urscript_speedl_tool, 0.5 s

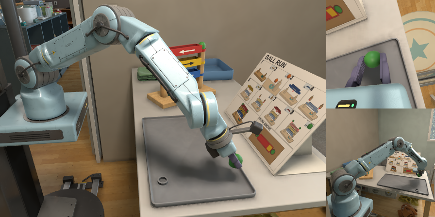R 200 421 525, 57 82 0, 1 -1 -100, 34. Base. Camera 496, 0 44 90, 100 0 0

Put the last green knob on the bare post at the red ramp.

speedl(in_tool([0.016, -0.189, -0.141, 0.09, -0.14, -0.15]), a=5)
rq_move(254)
set_base([0.000, 0.000, 0.000])
